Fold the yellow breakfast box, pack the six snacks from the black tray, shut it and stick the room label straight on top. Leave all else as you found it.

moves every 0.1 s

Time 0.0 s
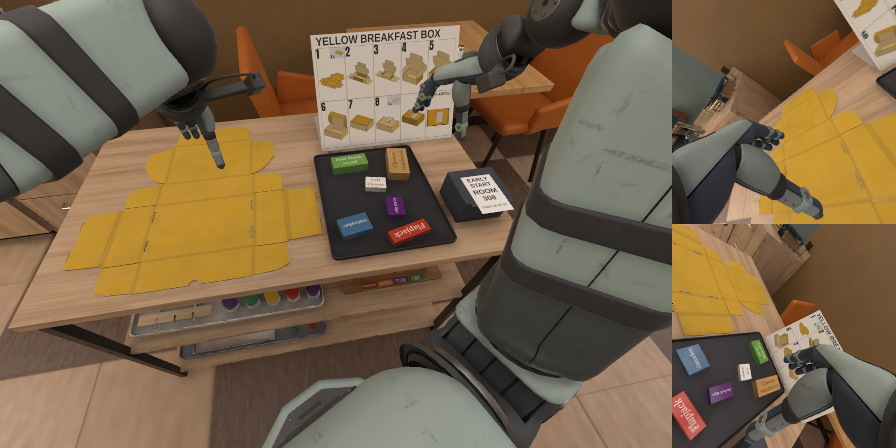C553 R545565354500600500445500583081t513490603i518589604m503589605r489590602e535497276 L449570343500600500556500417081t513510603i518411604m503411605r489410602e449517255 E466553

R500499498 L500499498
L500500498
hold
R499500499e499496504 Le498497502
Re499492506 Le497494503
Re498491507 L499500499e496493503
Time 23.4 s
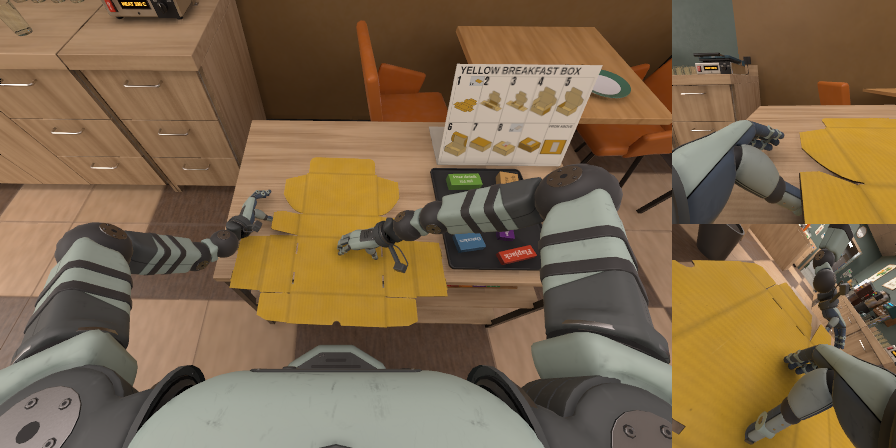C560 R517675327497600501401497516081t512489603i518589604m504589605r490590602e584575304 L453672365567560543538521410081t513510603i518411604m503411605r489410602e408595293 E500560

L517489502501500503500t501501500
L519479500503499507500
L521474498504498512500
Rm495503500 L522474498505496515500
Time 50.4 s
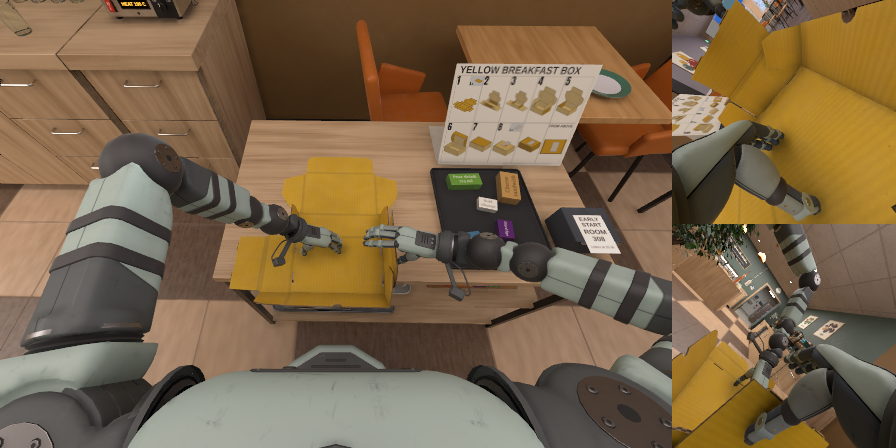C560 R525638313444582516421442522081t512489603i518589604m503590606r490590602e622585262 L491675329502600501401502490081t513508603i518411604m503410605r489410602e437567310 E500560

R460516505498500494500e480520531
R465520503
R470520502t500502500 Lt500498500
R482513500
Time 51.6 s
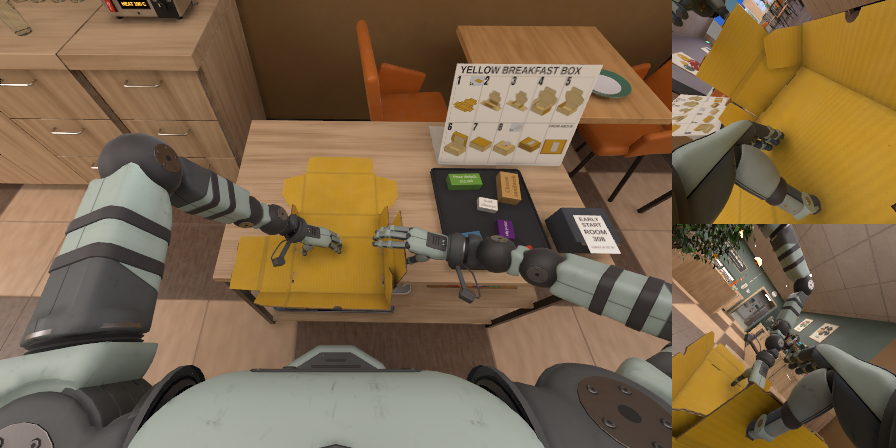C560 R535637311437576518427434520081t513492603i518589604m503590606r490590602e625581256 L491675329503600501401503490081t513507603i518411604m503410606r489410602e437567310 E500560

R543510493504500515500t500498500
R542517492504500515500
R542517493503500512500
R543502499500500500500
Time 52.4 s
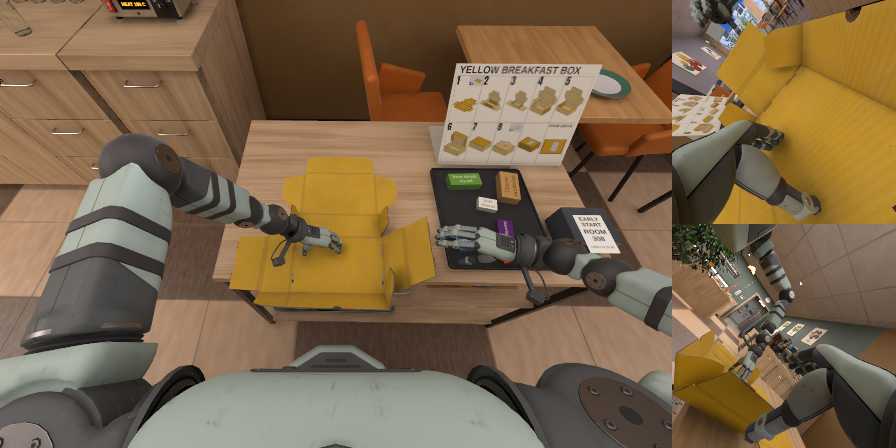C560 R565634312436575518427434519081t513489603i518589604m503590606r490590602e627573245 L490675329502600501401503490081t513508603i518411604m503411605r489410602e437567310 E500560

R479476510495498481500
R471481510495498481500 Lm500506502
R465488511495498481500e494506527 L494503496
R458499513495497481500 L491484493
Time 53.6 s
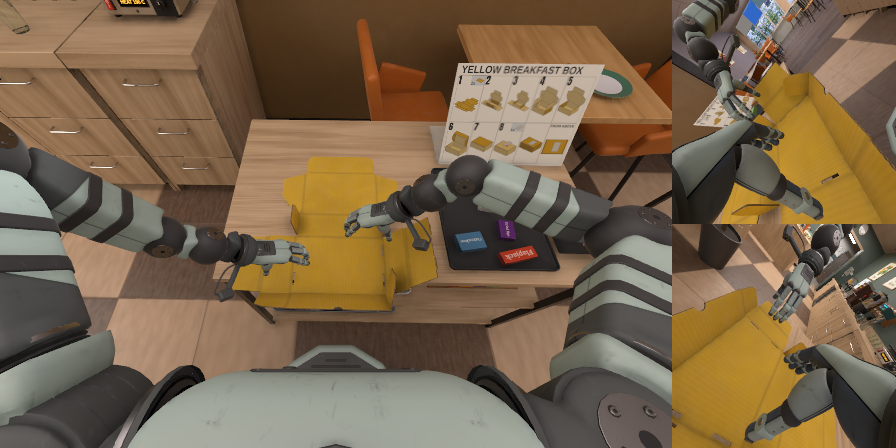C560 R520647326500600500401500516081t513489603i518589604m503590606r490590602e602583291 L470651306513599505405514473081t513511603i518411604m503411605r489410602e408547293 E500560

R488552503e481529505 L465496459502490491500
R489551503e481526504 L468505462502490491500
R489548504e480525503 L474515469503490491500
R494537502e485520500 L487528484503492492500e475546472
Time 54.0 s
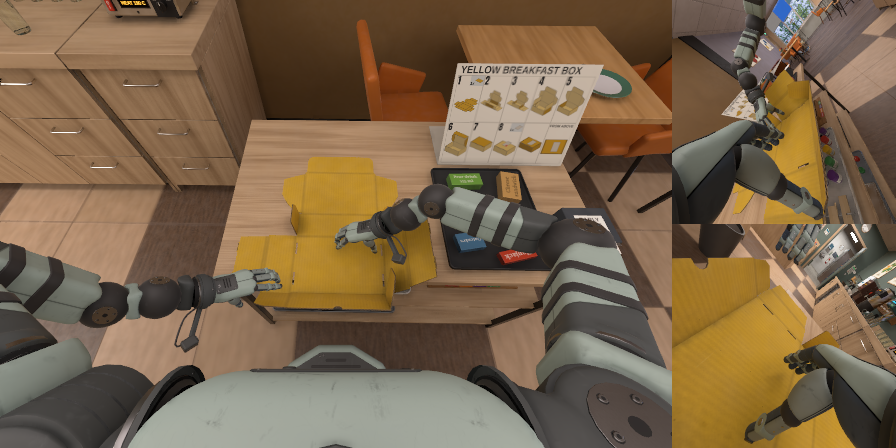C560 R515670328500600500401500516081t513489603i518589604m503590606r490590602e593595294 L456653291526596512413529459081t513511603i518411604m503411605r489410602e387556276 E500560

R499528500e494510498 L499538498502494495500e489552489
R501516500e495508499 L516530505501496498500
L531515507501499499500
L526505505
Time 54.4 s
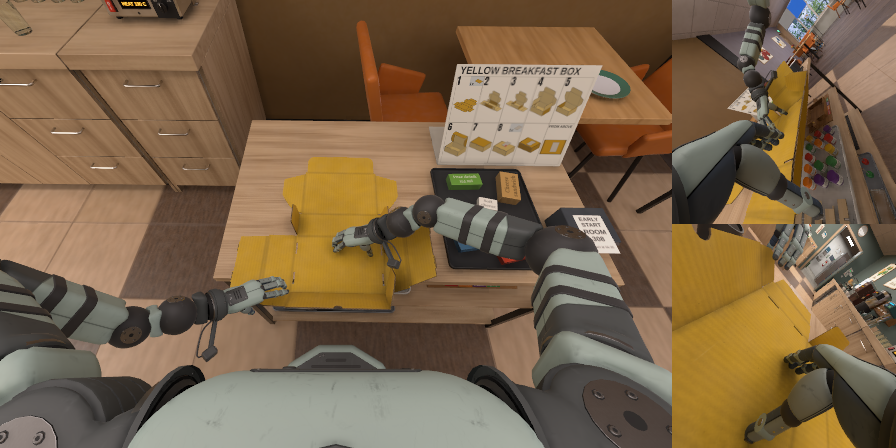C560 R513675330497600502401497516081t513489603i518589604m504589604r490590602e591599294 L462665293530594516417534455081t513511603i518411604m503411605r489410602e387574278 E500560

Rm499501501 L511501502
Rm498501501
Rt499501500
hold
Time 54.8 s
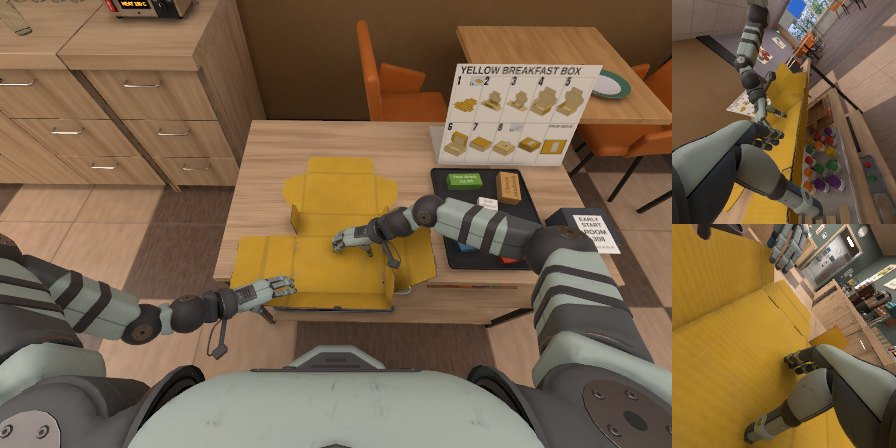C560 R513675330497600502401497516081t513489603i518589604m504589604r490590602e591598294 L465666293530594516417534455081t513511603i518411604m503411605r489410602e389576280 E500560

Rm497501502
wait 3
Rt499502500m497502501
hold
Rt499503500
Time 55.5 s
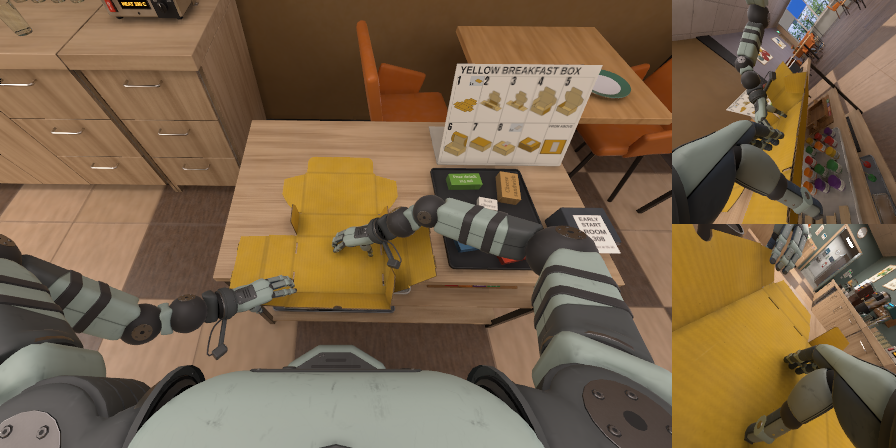C560 R513675330497600502401497516081t513489602i518589604m504590605r490590602e591598294 L465665293530594516417534455081t513511603i518411604m503411605r489410602e388576280 E500560

Rt500504501m497502502
Rt500505501
Rt500506502
hold
Rt500505501m496501501
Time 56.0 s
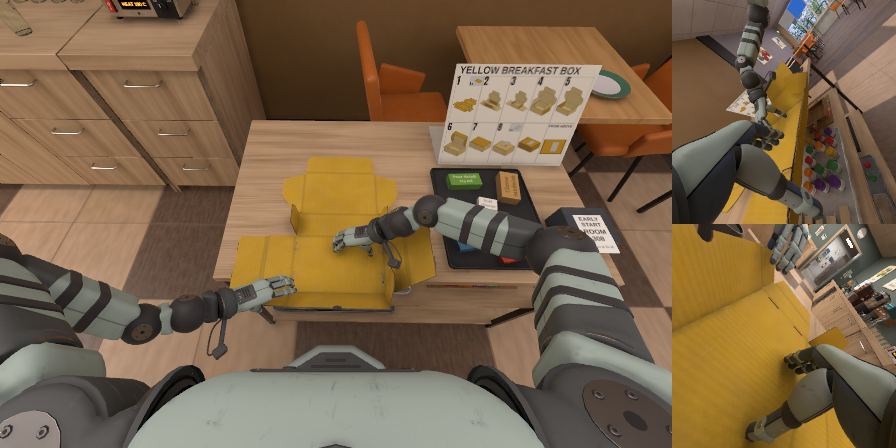C560 R513675330497600502401496516081t513490603i518589604m504590606r490590602e591598294 L465665293530594516417534455081t513511603i518411604m503411605r489410602e388576280 E500560

hold
Rt500504500m496501500
hold
hold
Rt500504501m496500501
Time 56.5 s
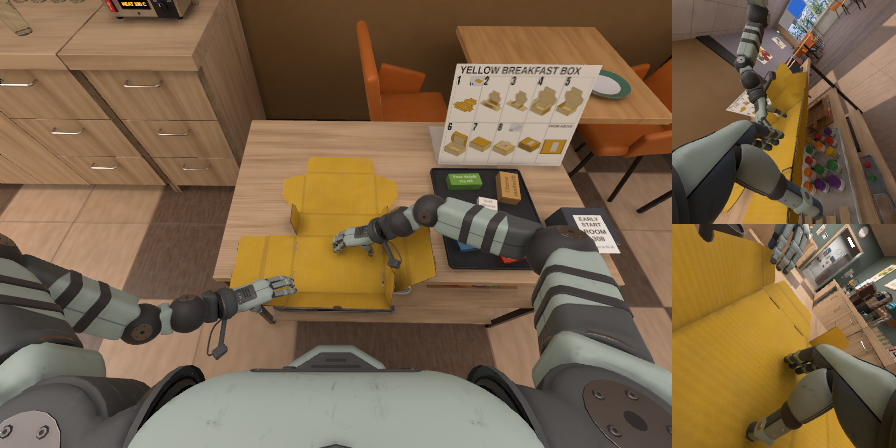C560 R513675330497600501401497516081t513490602i518589604m503590605r490590602e591598294 L465665293530594516417534455081t513511603i518411604m503411605r489410602e388576280 E500560

hold
Rm496499501
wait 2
L503498511
Rt501504501 L507494521
L507488527500503500500
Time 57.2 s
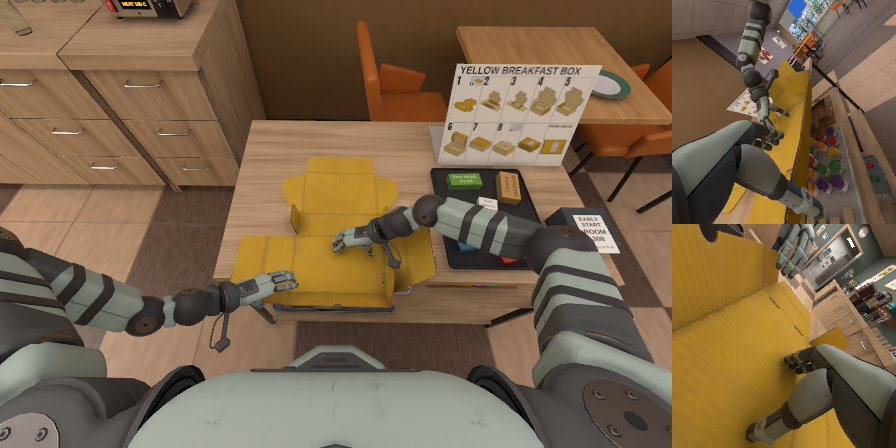C560 R514675330497600501401497516081t512490602i518589604m503590605r490590602e591598294 L466664297530594516417534455081t513511603i518411604m503411605r489410602e390574282 E500560

L507482529500506500500
L513482529500507500500
Rm497500502 L520485527500507500500
L527488520500508500500
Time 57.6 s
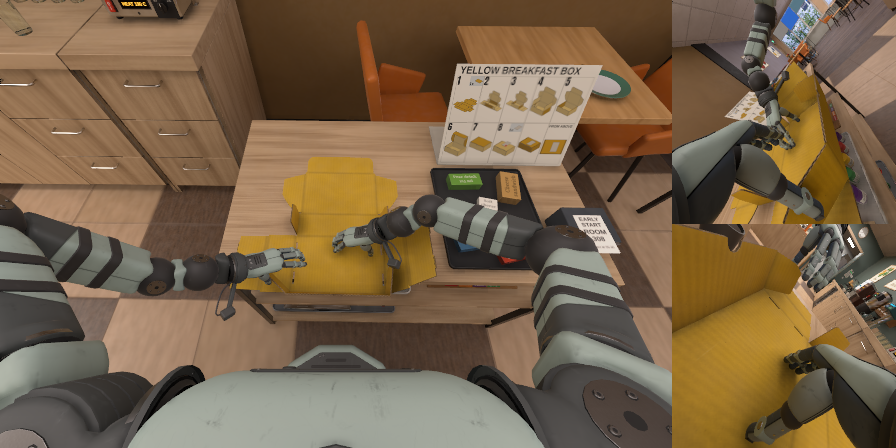C560 R514675329497600501401497515081t512490603i518589604m503590605r490590602e591598294 L472657309532594514413534464081t513512603i518411604m503411605r489410602e396565289 E500560

L532492512500508500500
L535497502500508500500t499498500
L535501494500507500500t499498501
L533505488500506500500
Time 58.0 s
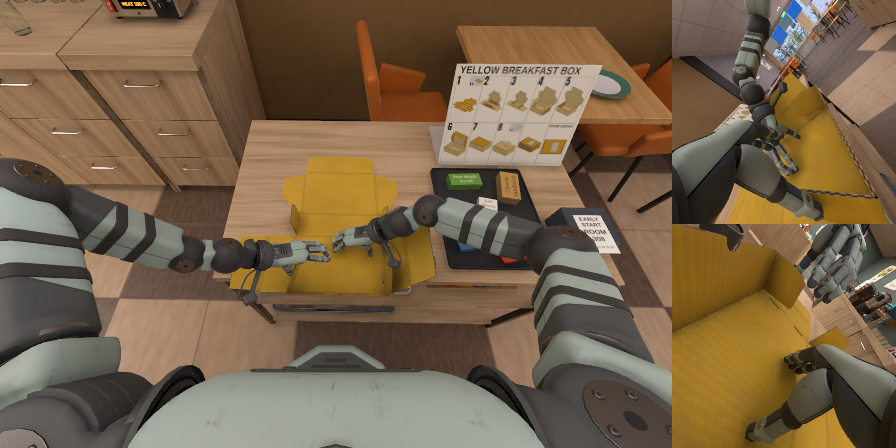C560 R513675329497600501401497515081t513490603i518589604m503590605r490590602e591598294 L486655311533594510410534474081t512512603i518411604m503411605r489410602e406565298 E500560

L529510482500504500500
Rm497499501 L522513480500502500500t501497501
L516514481e509522504
L508509488
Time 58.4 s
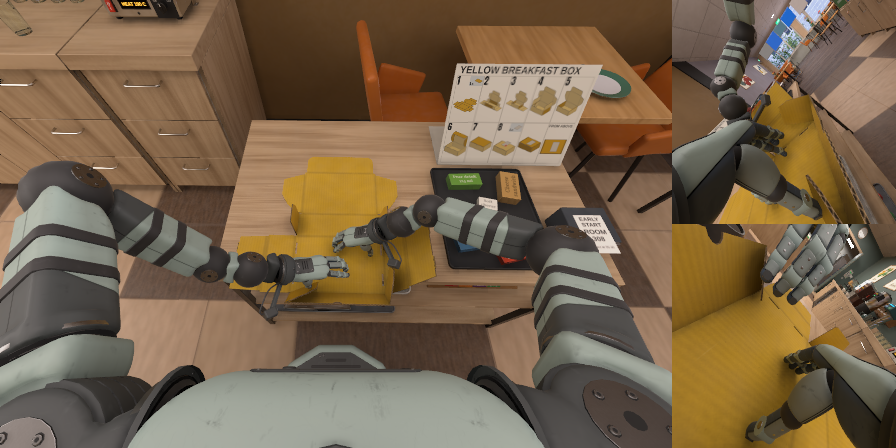C560 R513675329497600501401497515081t513490603i518589604m503590605r490590602e591598294 L496660304533594508409534478081t512510603i518411604m503411605r489410602e413572302 E500560

L500502497
R502510499 L490491511t502499500
L481484520
L472483519500497500500t501501500
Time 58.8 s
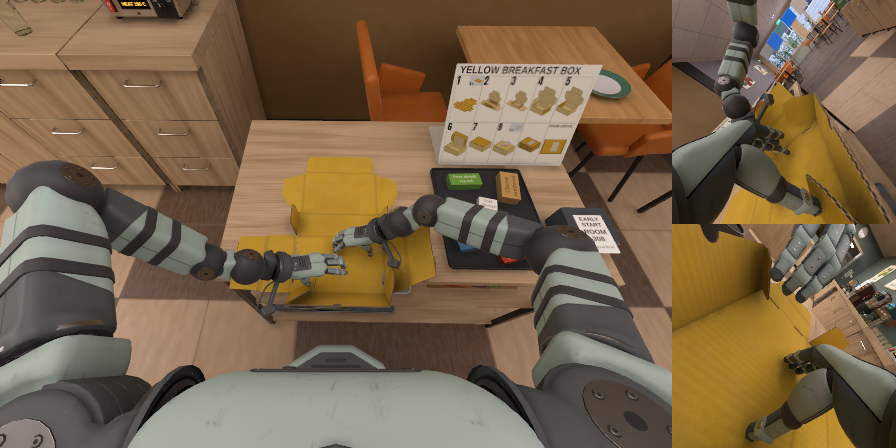C560 R513675329497600501401497515081t513490603i518589604m503590605r490590602e591598294 L493657306533594509409534478081t513508604i518411604m503411605r489410602e410568301 E500560

L466485513499494500500t500502500
L463490505499493500500
L461495500500493499500
L455501500502498494500
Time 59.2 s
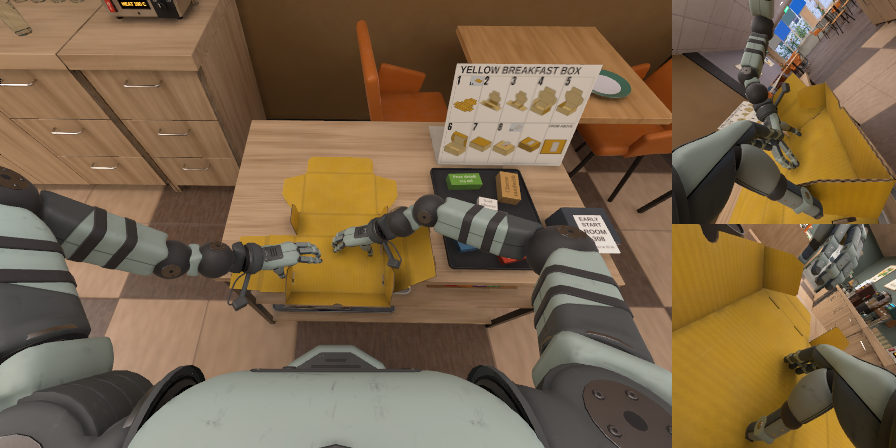C560 R513675329497600501401497515081t513490603i518589604m503590605r490590602e591598294 L480653309532594511411534470081t513510603i518411604m503411605r489410602e398562292 E500560

L449506502503504490500
L446510503504506487500
L447511502504506485500
L451512499504505483500
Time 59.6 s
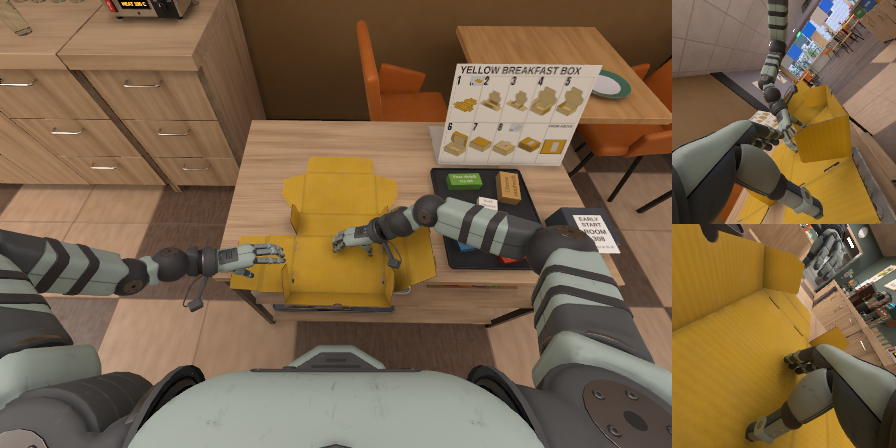C560 R513675330497600501401497516081t513490603i518589604m503590605r490590602e591598294 L458655310548587514417549476081t513510603i518411604m503411605r489410602e388569280 E500560

L457511497504503483500
Rm497499501 L466510496504501486500
L475509496503501489500
L481507498502501490500
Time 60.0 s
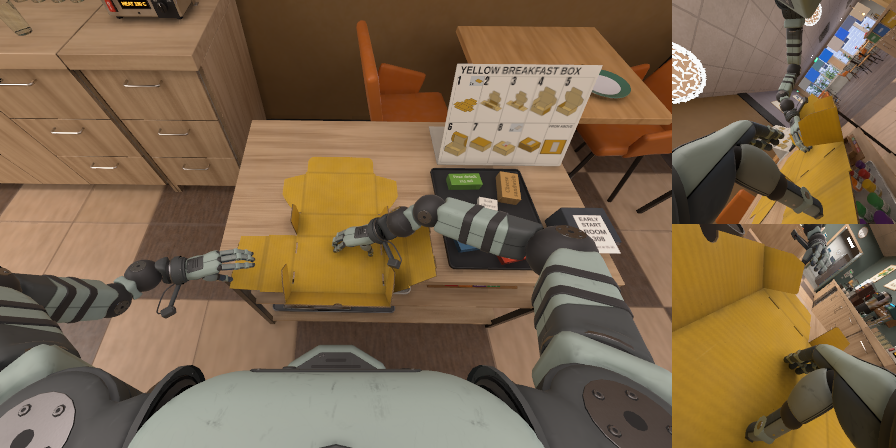C560 R514675330497600502401497516081t513490603i518589604m503590605r490590602e591598294 L441660309568572516430570483081t513510603i518411604m503411605r489410602e385586271 E500560

L482507498502501491500
L487508498502501493500
L491509498501500495500
L494508500501500495500
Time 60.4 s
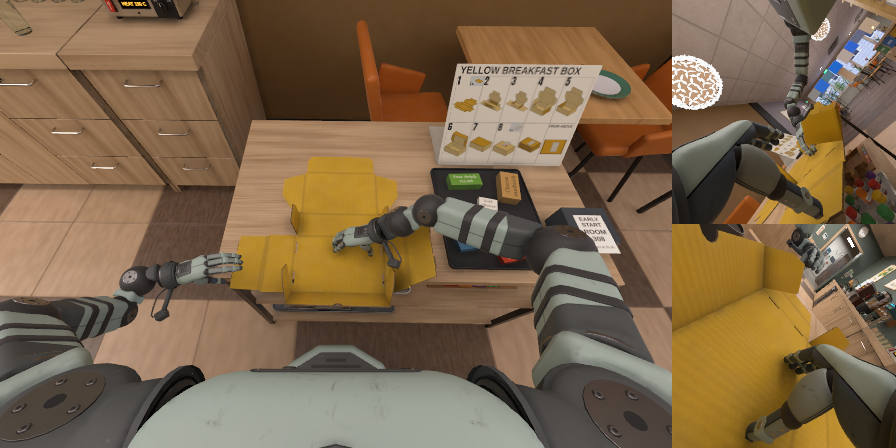C560 R514675330497600501401497516081t513490603i518589604m503590605r490590602e591598294 L435662308575564517438577486081t513510603i518411604m503411605r489410602e389602264 E500560

L495507501502501495500
L491509500501500497500
L490509500500499497500
L491507500501499496500
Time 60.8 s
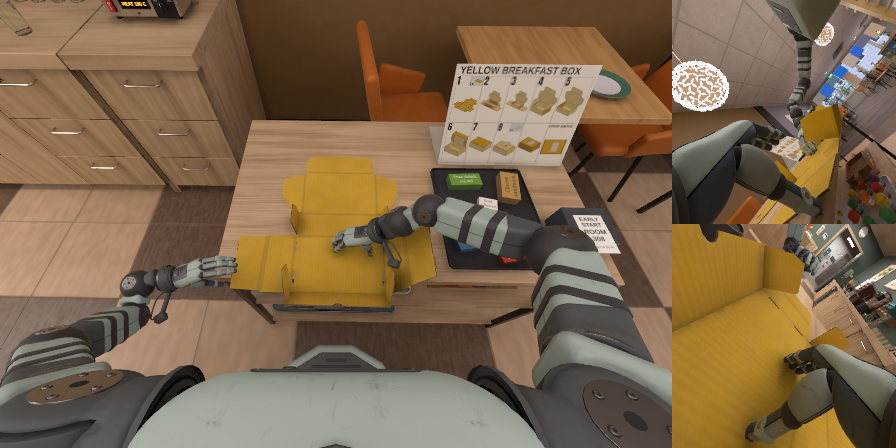C560 R513675330497600501401497516081t513490603i518589604m503590605r490590602e591598294 L431666307579559517443581487081t513510603i518411604m503411605r489410602e394614257 E500560

L495517500501499497500
Rm496499502 L501532500
L505530500500500499500
L504514500
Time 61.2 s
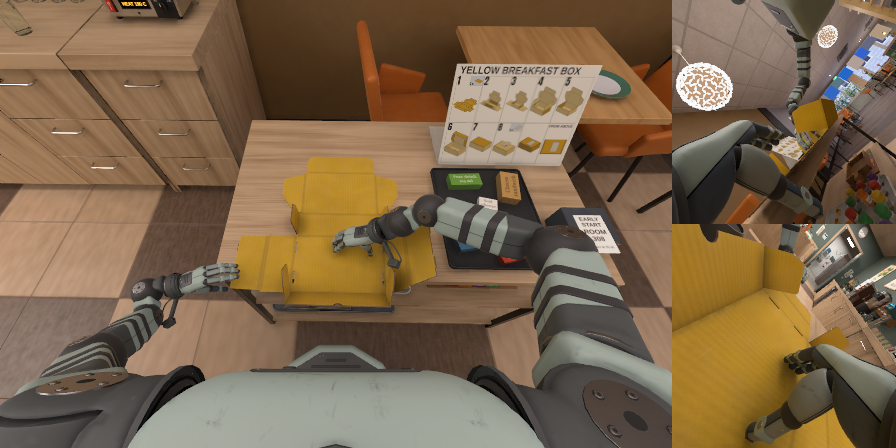C560 R513675330497600501401497516081t513490603i518589604m503590605r490590602e591598294 L431676307581555518446583487081t513510603i518411604m503411605r489410602e403623256 E500560

L501503501
hold
hold
hold
Rm497499501 L512500502
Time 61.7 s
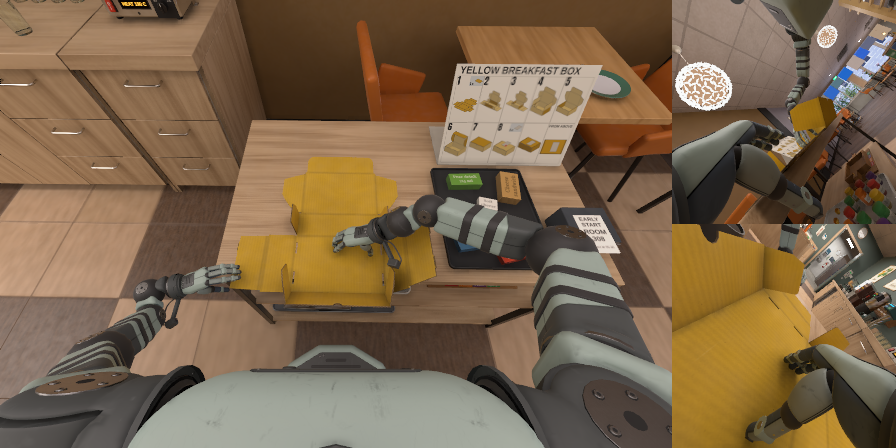C560 R513675330497600502401497515081t513490603i518589604m503590605r490590602e591598294 L431677307581556518446583488081t513510603i518411604m503411605r489410602e404624257 E500560

L522498503
L522490502
L516480502
L510471501501500500500e473470510
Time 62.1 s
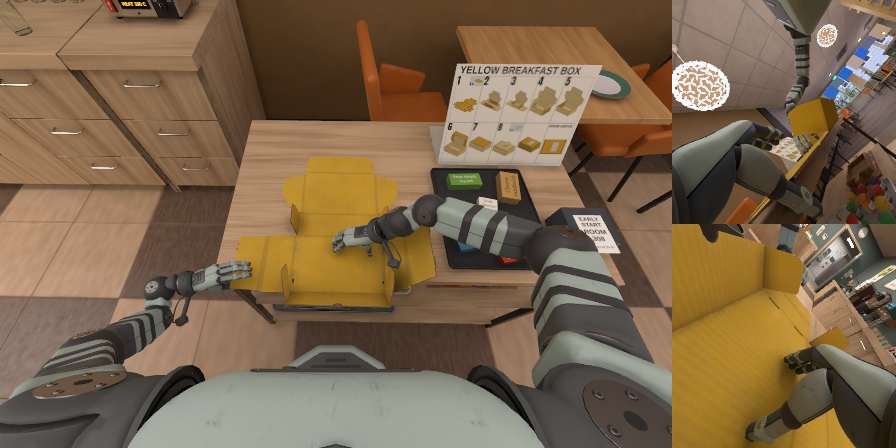C560 R513675330497600501401497515081t513490603i518589604m503590605r490590602e591598294 L439673308581556518445583488081t513510603i518411604m503411605r489410602e400620258 E500560

L507465500e467457514
L507463500e468449514
L512461499e472446513
L518460498499500500500e476447508
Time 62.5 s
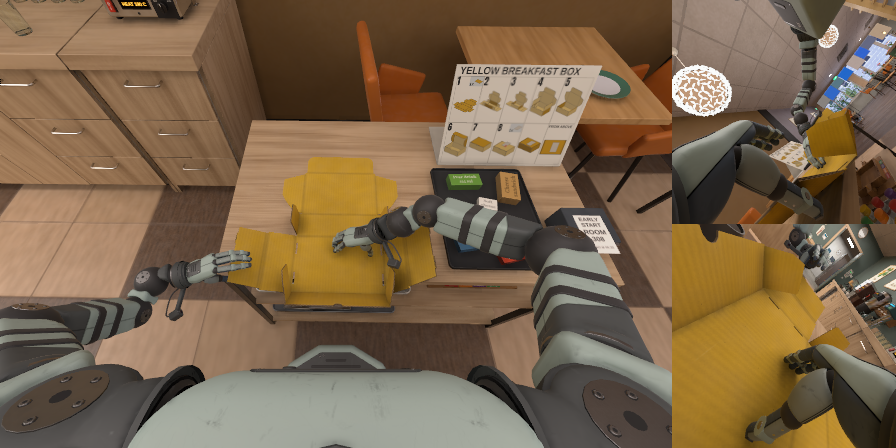C560 R514675330497600501401497515081t513490603i518589604m503590605r490590602e591598294 L443657309581556519445583488081t513511603i518411604m503411605r489410602e387599264 E500560

L524460499498500502500e480448502
L530464499498501505500e486454499
L538469501498501509500e492460500
L543475503497501512500e496468502
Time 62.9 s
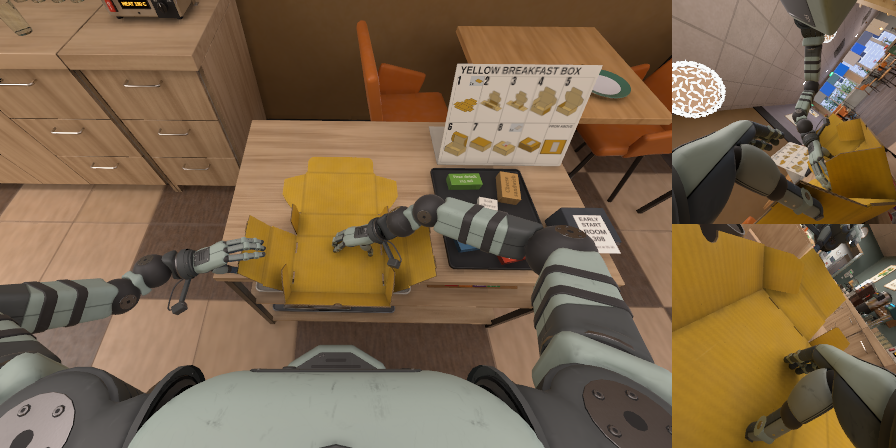C560 R514675330497600501401497516081t513490603i518589604m503590605r490590602e591598294 L456642309576562518439578486081t513511603i518411604m503411605r489410602e380579264 E500560

Rm497500502 L546481504497501514500
L547488505497501516500
L549496506496500516500
L548504507496500514500t499498501
